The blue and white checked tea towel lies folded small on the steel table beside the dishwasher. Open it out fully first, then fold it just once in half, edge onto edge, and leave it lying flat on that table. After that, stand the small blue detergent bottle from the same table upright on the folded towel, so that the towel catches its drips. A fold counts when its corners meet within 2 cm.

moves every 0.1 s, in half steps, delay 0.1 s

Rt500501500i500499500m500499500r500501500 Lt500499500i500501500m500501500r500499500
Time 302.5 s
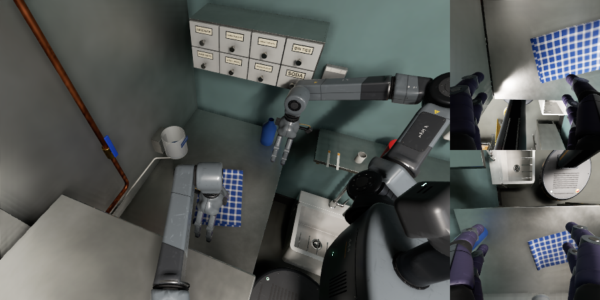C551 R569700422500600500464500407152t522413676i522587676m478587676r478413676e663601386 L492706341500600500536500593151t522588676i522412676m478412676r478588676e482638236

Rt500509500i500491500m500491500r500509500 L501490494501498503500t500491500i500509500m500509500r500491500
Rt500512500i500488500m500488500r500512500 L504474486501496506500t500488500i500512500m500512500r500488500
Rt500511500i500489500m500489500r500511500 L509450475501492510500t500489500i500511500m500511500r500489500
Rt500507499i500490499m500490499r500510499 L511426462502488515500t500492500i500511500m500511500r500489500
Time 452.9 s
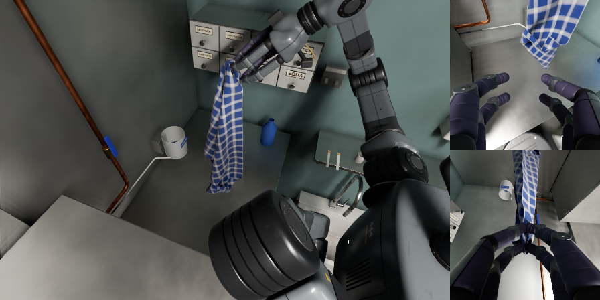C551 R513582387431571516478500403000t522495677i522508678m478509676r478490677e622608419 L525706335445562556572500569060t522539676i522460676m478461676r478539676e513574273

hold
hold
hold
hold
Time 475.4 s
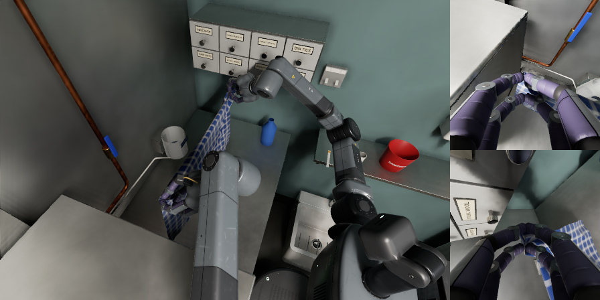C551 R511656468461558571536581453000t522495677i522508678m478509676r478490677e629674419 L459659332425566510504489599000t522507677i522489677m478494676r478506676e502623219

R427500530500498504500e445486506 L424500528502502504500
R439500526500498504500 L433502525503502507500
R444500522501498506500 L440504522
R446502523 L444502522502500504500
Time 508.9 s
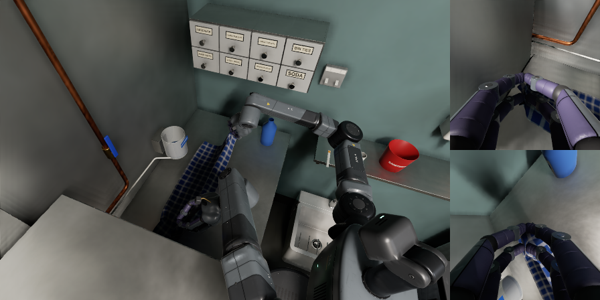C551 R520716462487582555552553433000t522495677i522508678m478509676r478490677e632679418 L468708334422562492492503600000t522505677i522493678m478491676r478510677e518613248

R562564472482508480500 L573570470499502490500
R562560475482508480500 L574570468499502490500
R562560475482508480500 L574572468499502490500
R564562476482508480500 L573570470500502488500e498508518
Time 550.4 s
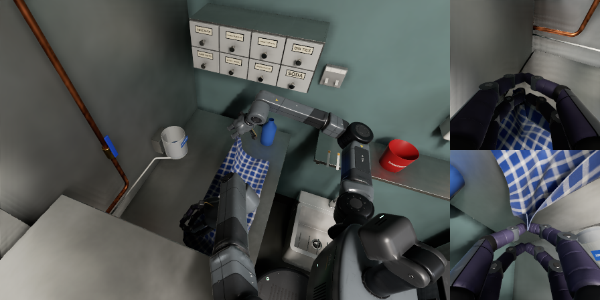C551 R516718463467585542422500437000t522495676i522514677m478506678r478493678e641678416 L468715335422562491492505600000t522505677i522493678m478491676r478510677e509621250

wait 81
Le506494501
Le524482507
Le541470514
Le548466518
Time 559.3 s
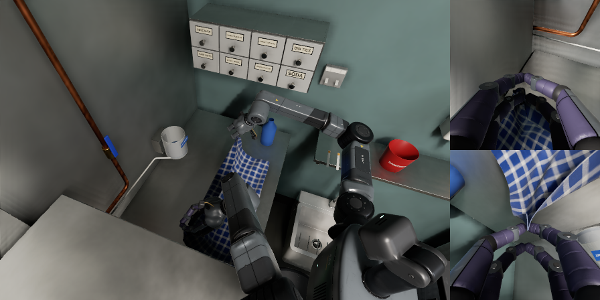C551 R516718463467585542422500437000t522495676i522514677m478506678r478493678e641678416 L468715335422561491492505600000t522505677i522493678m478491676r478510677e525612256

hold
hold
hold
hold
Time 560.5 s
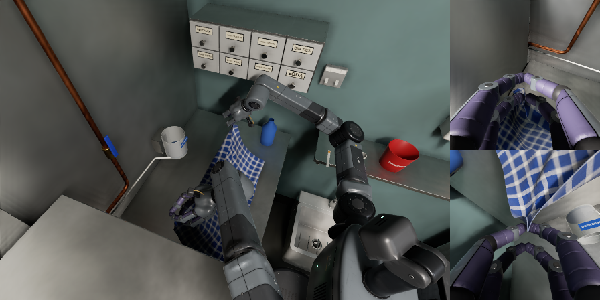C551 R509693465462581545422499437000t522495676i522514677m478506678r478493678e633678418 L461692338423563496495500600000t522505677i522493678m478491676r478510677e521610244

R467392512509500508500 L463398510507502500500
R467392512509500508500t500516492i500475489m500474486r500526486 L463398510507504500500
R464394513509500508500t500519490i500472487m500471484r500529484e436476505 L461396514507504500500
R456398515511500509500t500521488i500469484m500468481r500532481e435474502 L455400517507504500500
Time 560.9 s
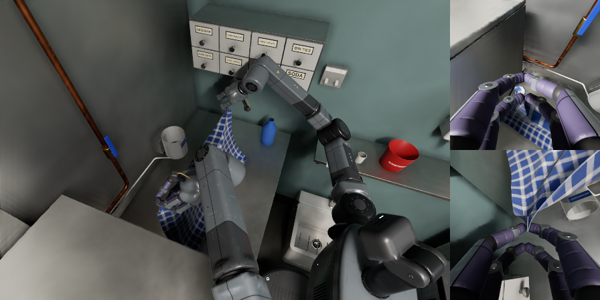C551 R500666469457575550423498437000t522495676i522514677m478506678r478493678e616675421 L451666341424565502498494600000t522505677i522493678m478491676r478510677e518610235

R449402518513500510500t500523487i500466482m500465479r500535479 L446406519507504500500
R444410519513500510500t500525486i500463480m500462476r500538476 L441410520507504500500
R441418520513502510500 L440418522506502501500
R442438521511502509500 L440438522506502501500
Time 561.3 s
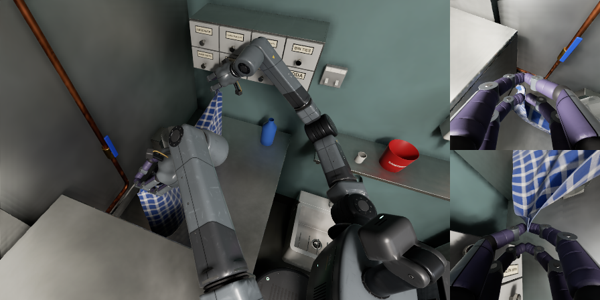C551 R490648472452569555423497436000t522495676i522514676m478506677r478494677e604671420 L440648345425565506500490599000t522505677i522493678m478491676r478510677e517611237

R447462521509500508500 L444462522506502501500
R448482520509500505500 L447482521503502502500
R451494519507500504500 L451492519
R463498515 L463498515e495510523
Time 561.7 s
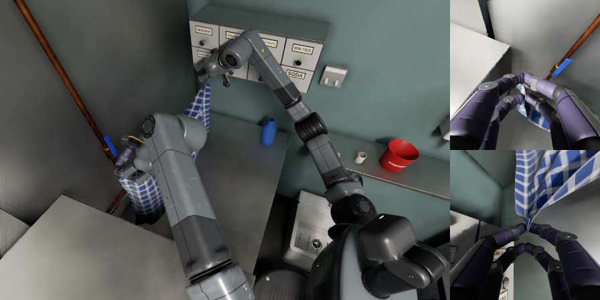C551 R476640477449563559423497436000t522495676i522514676m478506677r478494677e589665417 L426641350425565509501487599000t522505677i522493678m478491676r478510677e513617246

R476498509 L476498509503502502500e499504513
R491496504t500523487i500466482m500465479r500535479 L491496504e498502503
Rt500517491i500474488m500473485r500527485
R501498498502500501500t500512494i500481492m500480490r500521490 L501498498
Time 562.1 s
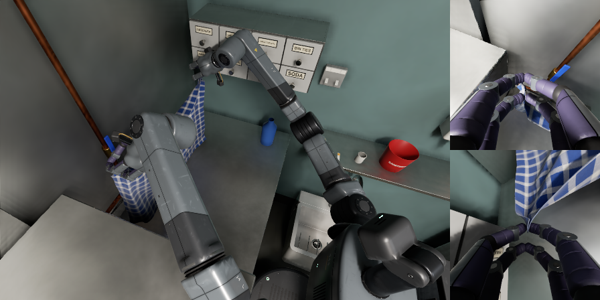C551 R473640479449562559423498436000t522495676i522514676m478506677r478493677e586665416 L423640351424565510502486599000t522505677i522493678m478491676r478510677e512618248

hold
R500502500t500513494m500479490
hold
hold
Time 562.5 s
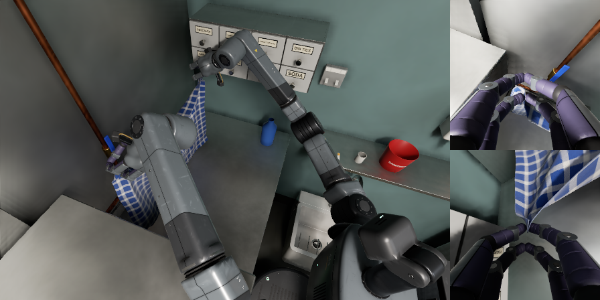C551 R473640479449562560423498436000t522495676i522514677m478507678r478493678e587665416 L423640351424564510502486599000t522505677i522493678m478491676r478510677e512618248

hold
hold
hold
hold
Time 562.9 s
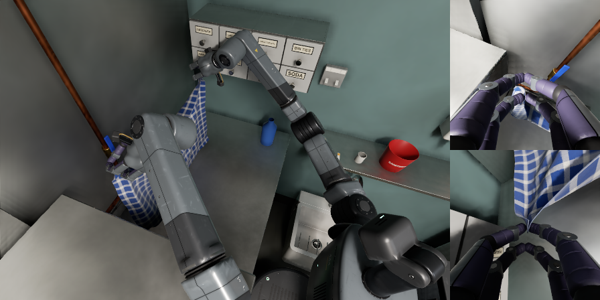C551 R473640479449562560423498436000t522495676i522514677m478507678r478493678e587665416 L423640351424564510502486599000t522505677i522493678m478491676r478510677e512618248

hold
hold
hold
hold
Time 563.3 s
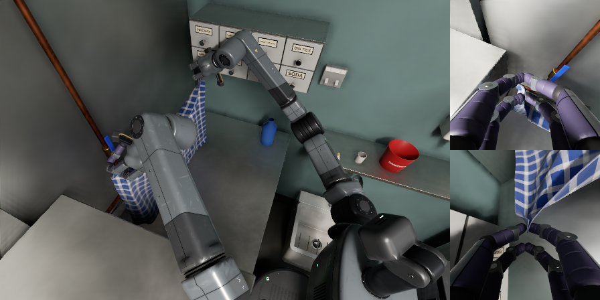C551 R473640479449562560423498436000t522495676i522514677m478507678r478493678e587665416 L423640351424564510502486599000t522505677i522493678m478491676r478510677e512618248

hold
hold
hold
hold
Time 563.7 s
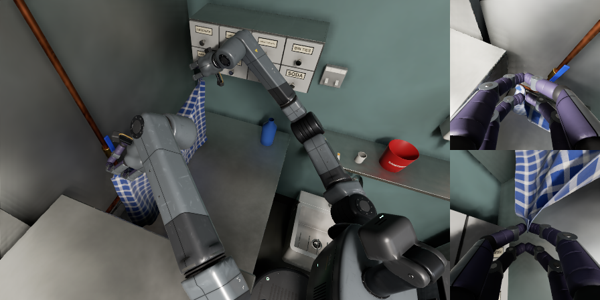C551 R473640479449562560423498436000t522495676i522514677m478507678r478493678e587665416 L423640351424564510502486599000t522505677i522493678m478491676r478510677e512618248

hold
hold
hold
hold
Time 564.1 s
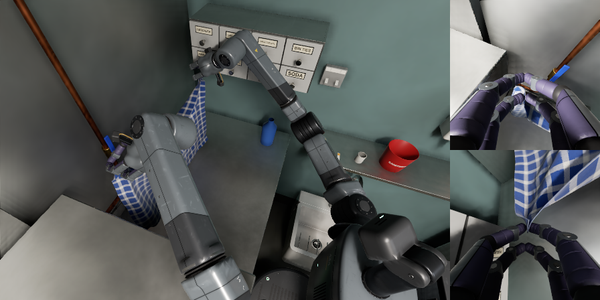C551 R473640479449562560423498436000t522495676i522514677m478507678r478493678e587665416 L423640351424564510502486599000t522505677i522493678m478491676r478510677e512618248

hold
hold
hold
R502498501 L500500496
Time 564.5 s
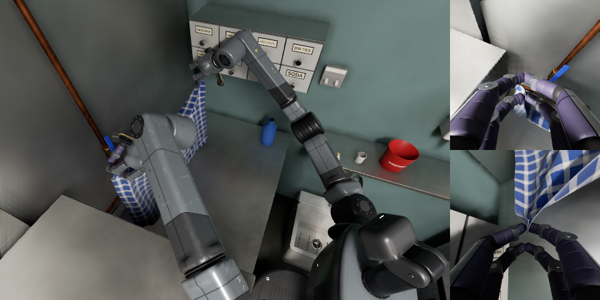C551 R473640479449562560423498436000t522495676i522514677m478507678r478493678e587665416 L423640351424564510502486599000t522505677i522493678m478491676r478510677e512618248

L499500494
R502498504 L496498491
R501500506 L496498488
R502500504 L496498488
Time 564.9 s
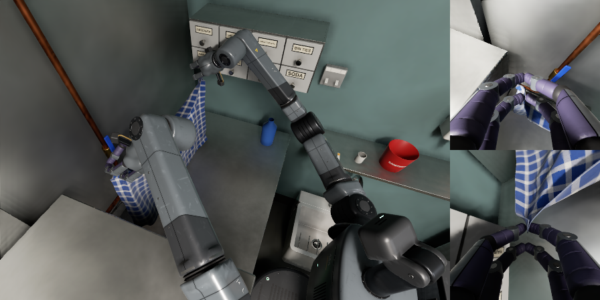C551 R473640480449562560423498436000t522495676i522514677m478507678r478493678e587665416 L422640350424564510502486599000t522505677i522493678m478491676r478510677e512617247

R502498501 L496500491
R502498501 L499500494
hold
hold
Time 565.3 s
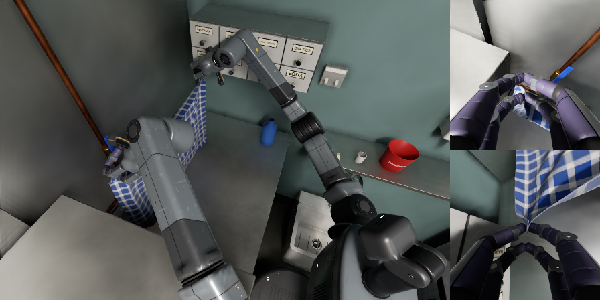C551 R473640480449562560423498436000t522495676i522514677m478507678r478493678e587665416 L422640348424564511502486599000t522505677i522493678m478491676r478510677e512617245

hold
hold
hold
hold
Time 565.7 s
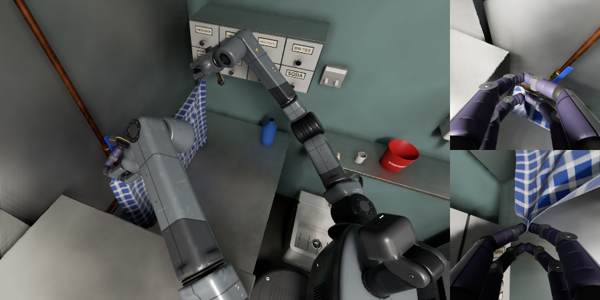C551 R473640480449562560423498436000t522495676i522514677m478507678r478493678e587665416 L422640348424564510502486599000t522505677i522493678m478491676r478510677e512617245

hold
hold
hold
hold
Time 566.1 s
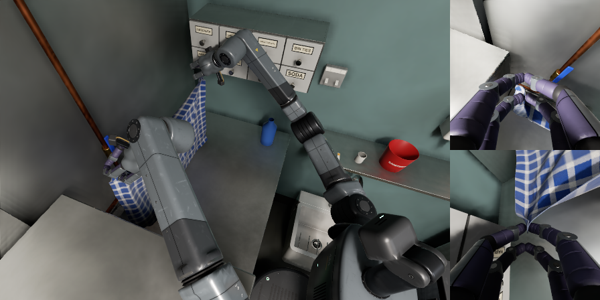C551 R473640480449562560423498436000t522495676i522514677m478507678r478493678e587665416 L422640348424564510502486599000t522505677i522493678m478491676r478510677e512617245

hold
hold
hold
hold
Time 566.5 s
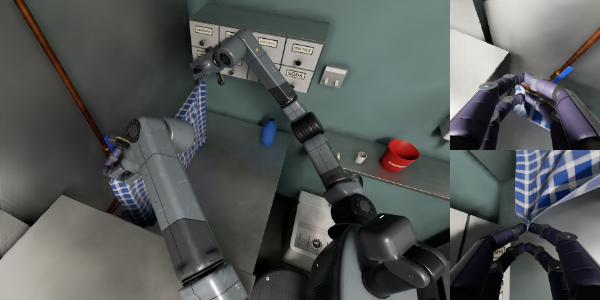C551 R473640480449562560423498436000t522495676i522514677m478507678r478493678e587665416 L422640348424564510502486599000t522505677i522493678m478491676r478510677e512617245

hold
hold
hold
hold
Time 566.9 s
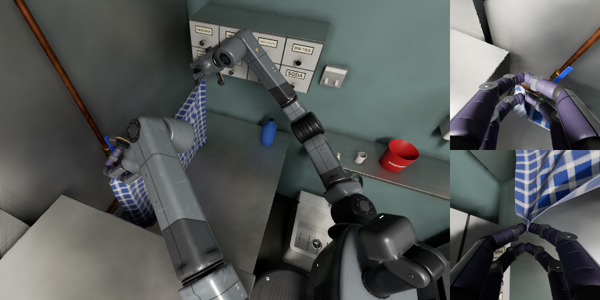C551 R473640480449562560423498436000t522495676i522514677m478507678r478493678e587665416 L422640348424564510502486599000t522505677i522493678m478491676r478510677e512617245

hold
hold
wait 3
R503510499498500499500 L504510498499498502500
R506524499497500498500 L507524497497496505500
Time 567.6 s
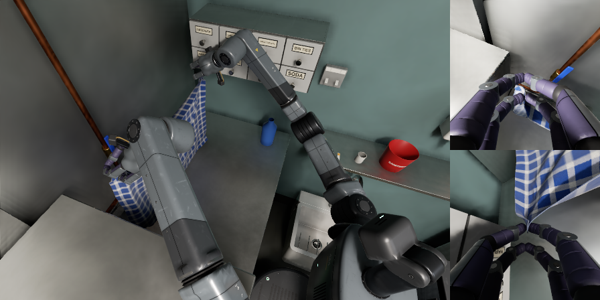C551 R473640480449562559423498436000t522495676i522514677m478507678r478493678e587665416 L422641348424564510502486599000t522505677i522493678m478491676r478510677e512617245

R511540502495500497500 L511540497496496507500
R518554502493500496500 L519554495495496509500
R529566495493500493500 L531564491495496509500
R543570487493500493500t500514493i500479491m500477488r500523488 L544568485495496504500
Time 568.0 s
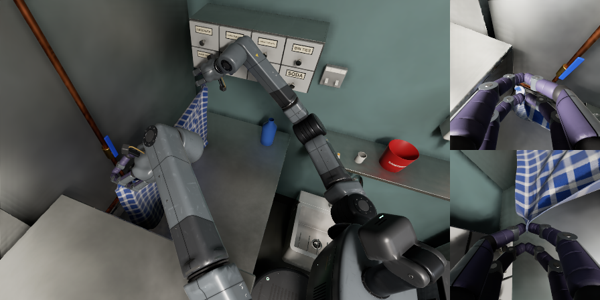C551 R476651480451566557423497436000t522495676i522514677m478507678r478493678e591668418 L425651347420560506499490599000t522505677i522493678m478491676r478510677e513616244

R555572480491500495500t500516492i500475489m500474486r500526486 L557572476494496501500
R564574476493500493500t500519491i500472487m500471484r500529484 L563574473494496499500
R568574474493500493500t500521488i500469484m500468481r500532481 L565574474493496496500e514486492
R565576474490500494500t500523487i500466482m500465479r500535479 L565574474493496496500
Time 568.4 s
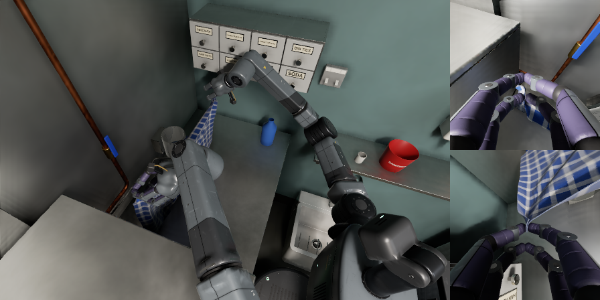C551 R491669475455571554422498437000t522495676i522514677m478506678r478493677e610677421 L439669342420560501496494600000t522505677i522493678m478491676r478510677e516612240

R564578476490498494500t500525486i500463480m500462476r500538476 L567576475492496498500
R565576474491498492500 L565578474492496498500
R567576475491500492500 L564576476495496497500
R565576474493500493500 L564576476495496497500
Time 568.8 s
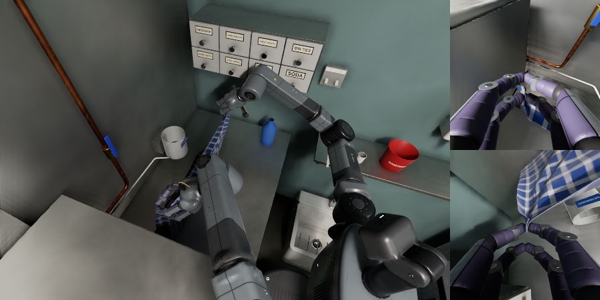C551 R503685470457576550423498437000t522495676i522514676m478506677r478494677e624679420 L452685337420560496494498600000t522505677i522493678m478491676r478510677e518611240

R565576474493500493500 L565576474493496496500e513498517
R567576475490500494500 L565576474493498496500
R567574475491500495500 L565574474495498497500
R568574474494500494500e572488467 L566572473497498493500
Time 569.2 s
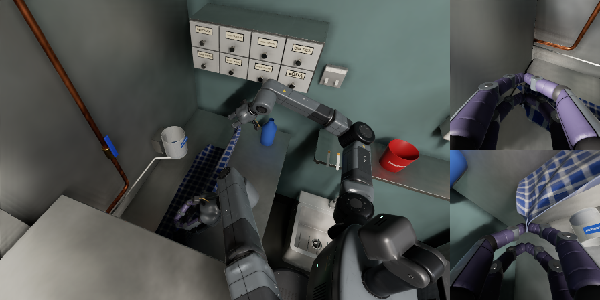C551 R520704464461580545422498437000t522495676i522514676m478506677r478494677e647676413 L469704331422562492492503600000t522505677i522493678m478491676r478510677e520610244

R569572472494500494500 L566572470498500492500
R569570472493500496500 L564572472499502490500
R569572472494498494500 L566572473499502490500
R568572474496498495500 L566572473499502490500
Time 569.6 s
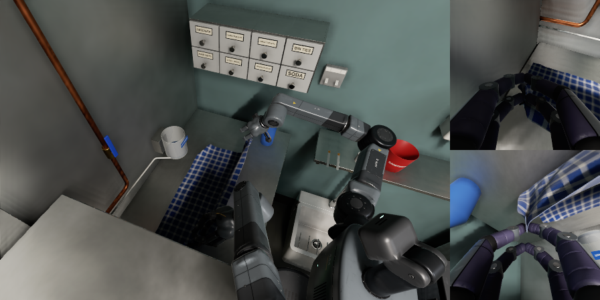C551 R534719459464583543422499437000t522495676i522514676m478506677r478494677e658674407 L482718326425566492493504600000t522505677i522493678m478491676r478510677e520611246

R568572474494500494500t500523487i500466482m500465479r500535479 L566572473501502491500e501508522
R569572472494500494500t500519490i500471486m500470483r500530483 L567572471501502491500e503510525
R571570473496500495500t500518490i500472487m500471484r500529484 L567570471499502490500e498514529
R568570474495500497500t500515493i500477490m500476488r500524488e543492454 L566570473499502490500
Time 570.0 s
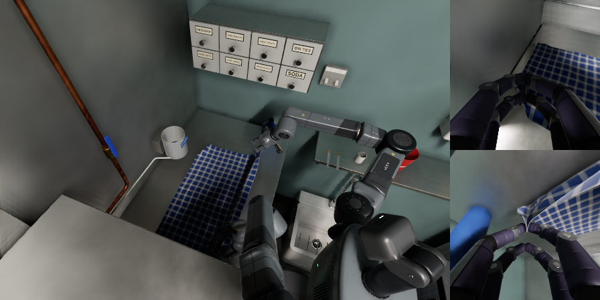C551 R551737452468586540422500437000t522495676i522514677m478506677r478493677e674669394 L499736319430571494495504600000t522505677i522493678m478491676r478510677e519614253

R562566475495500497500t500514493i500479491m500478489r500522489 L560566476501502491500
R554560477496500495500t500513494i500480492m500479490r500521490 L551562478501502491500
R544554482 L542552481501502491500
R532546487 L531546484502502492500
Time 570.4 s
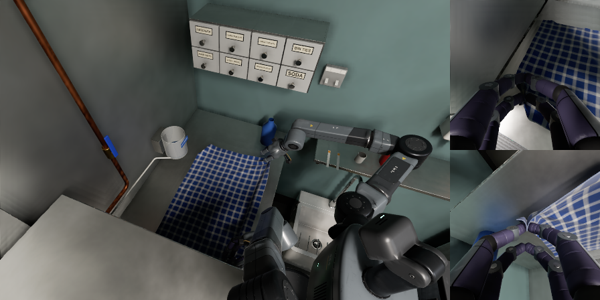C551 R563749447469587538422500437000t522495676i522514677m478506678r478493678e679667387 L510749315434575495497504600000t522505677i522493678m478491676r478510677e519617259

R528540489498500499500 L526542488502500492500
R525538490497500498500 L523538489502500492500
R520532491e504502493 L518528490
R513520494 L513518494500500496500
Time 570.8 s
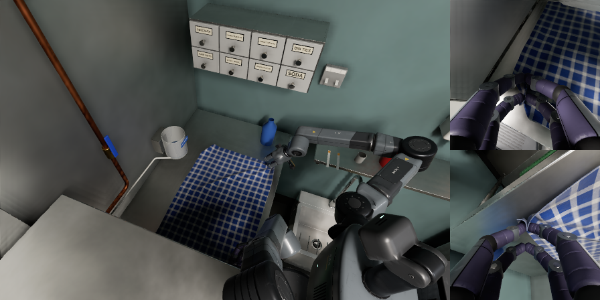C551 R569759445470588537422500437000t522495677i522514677m478507678r478493678e682666383 L516759312438578497498502600000t522505677i522493678m478491676r478510677e518622265

R507508497 L507508497
hold
hold
R500500500
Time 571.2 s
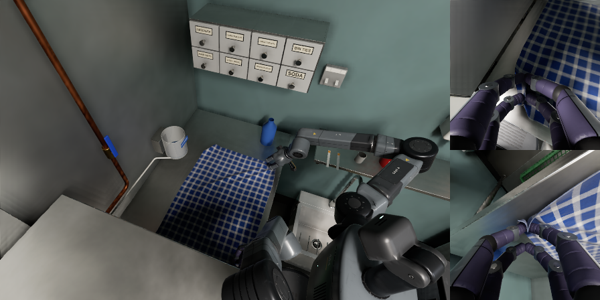C551 R570761445470588537422500437000t522495677i522514677m478507678r478493678e682666383 L517760311439579497498502600000t522505677i522493678m478491676r478510677e517623265

hold
hold
L500500500
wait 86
R500502500 L500504500
R500506500 L500506500
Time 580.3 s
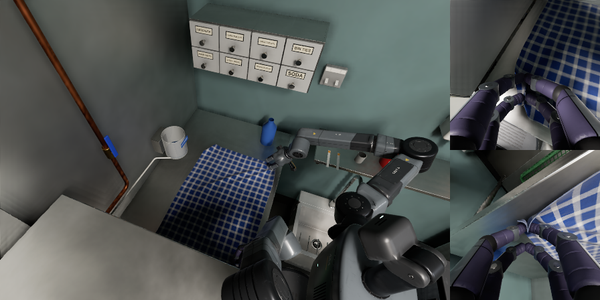C551 R570761445470588536422500437000t522495677i522514677m478507678r478493678e682666383 L517760312439579497498502600000t522505677i522493678m478491676r478510677e517623265

R500508500 L500508500
R500506500 L500508500
R501504498
hold
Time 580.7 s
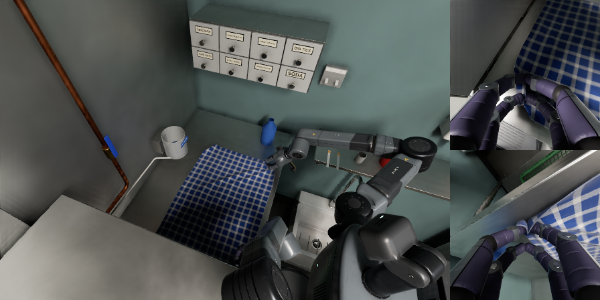C551 R570762445470588536422500437000t522495677i522514677m478507678r478493678e682666383 L517761312439579497498502600000t522505677i522493678m478491676r478510677e517624266

Rt500515492i500477490m500476487r500524487
Rt500518491i500474488m500472485r500528485
Rt500520489i500470485m500469482r500531482
Rt500522488i500467483m500466480r500534480
Rt500517491i500473487m500473484r500528484 Lt500480488i500532480m500529483r500469482
R501502503t500498496i500491494m500495493r500506493 Lt500500495i500509492m500508493r500490493
R503502507t500481499i500511499m500518498r500482498 Lt500520500i500484498m500485499r500514499
R505502508t500476500i500518500m500524499r500476499 Lt500525500i500476499m500478500r500522500
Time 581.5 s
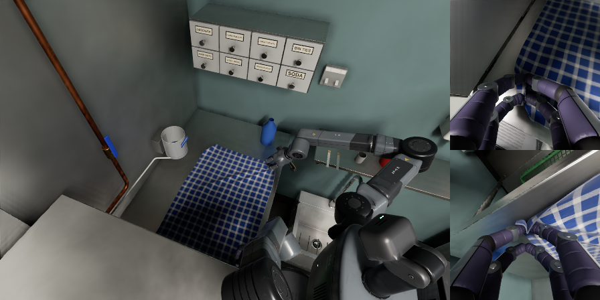C551 R570762445470588536422500437001t522492675i522512675m478508675r478493675e682666383 L517761312439579497498502600000t522508675i522493675m478490675r478510675e517624266

R505500508t500476502i500521502r500477502 L501500498i500476502m500476502r500524502
R505500508t500486501i500515501m500513501r500487501 Lm500487501r500514501
R504500509t500495500i500510500 Lm500496500r500509500
R504500509t500501500
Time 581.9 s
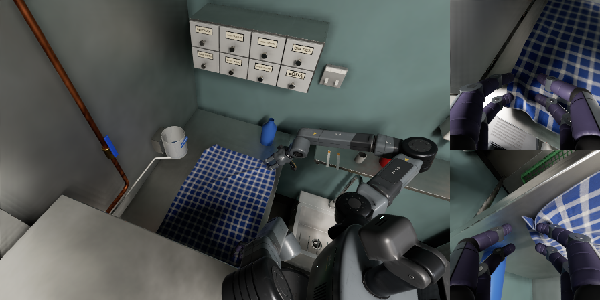C551 R572762447470588536422500437048t522466676i522533675m478531676r478469676e682666383 L518761311439579497498502600043t522532676i522469676m478467676r478532676e517624266

R504500509i500504501 Lm500501500
R505500508t500502500i500501501 Lr500503501
R505500508t500503499i500495499m500494498r500507498 Lr500502501
R504500509t500507498i500487498m500487497r500513497 Lr500501501
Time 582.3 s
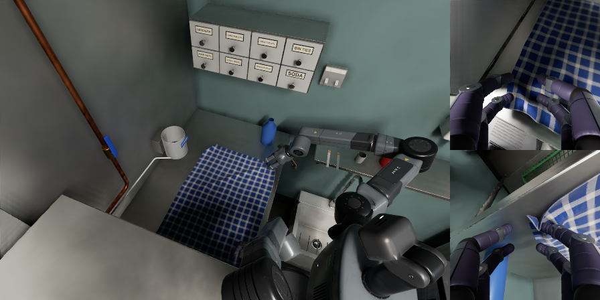C551 R572762449470588536422500437050t522468676i522537676m478531676r478469676e682666383 L518761311439579497498502600044t522532676i522469676m478468676r478534675e517624266

R504502509t500499500i500495500m500501500r500499500 L500502500
R504500509t500497501i500500501 Lr500500501
R505500508 L499502497
R505500508i500503501 Lr500500501
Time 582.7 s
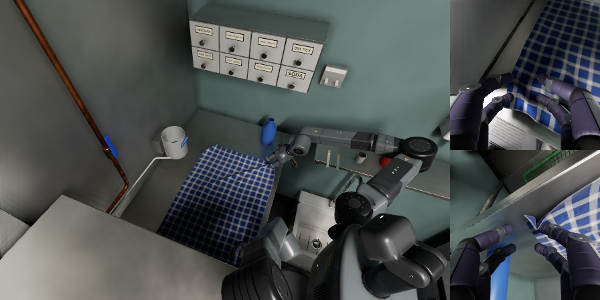C551 R573762451470588536422500437043t522468676i522531676m478530675r478470675e682666383 L518761311439579497498501600044t522532676i522469676m478468676r478534676e517623266

R504498509 L498500499r500499501
R502494508 L500496500
R499480506 L499484502r500498500
R497466505i500499500e507502493 L496470502
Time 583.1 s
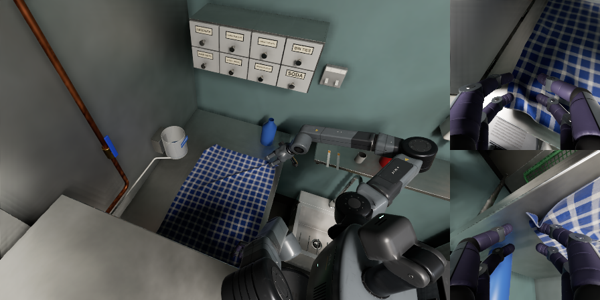C551 R574760453470588536422500437045t522468676i522533676m478531676r478469676e682665383 L518760312439579497498502600044t522532676i522469676m478468676r478533677e517623265

R496462502e503504495 L496468502r500499499
R494470501e505502496 L499474502
R497484501 L499484502
R497494501 L499494502
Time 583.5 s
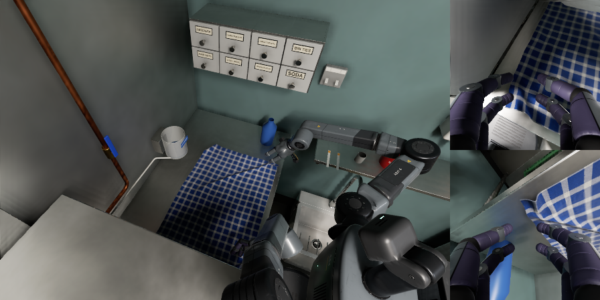C551 R573754453470588537422500437045t522468676i522532676m478531676r478469676e683666382 L517754312439579497498502600044t522532676i522469676m478468676r478532676e517620261

hold
hold
Rt500501500i500499500
R489498503501494498500t500502500i500496499m500497500r500503500
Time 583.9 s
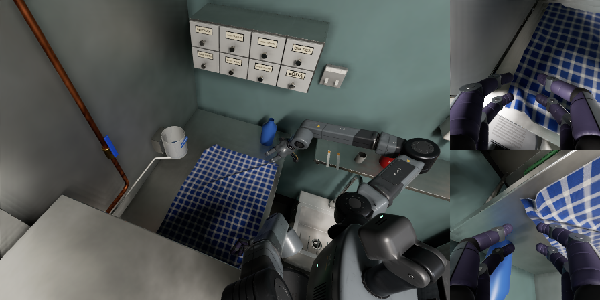C551 R573754453470588536422500437044t522468676i522532676m478531676r478469676e683666382 L517754312439579497498502600044t522532676i522469676m478468676r478532676e517620260

R474496505500488496500t500507498i500489497m500490498r500510498
R455492508501482491500t500503499i500496499m500497499r500503499
R440490510500474488500t500499501i500502501m500502501r500498501
R432488512501470487500t500497501
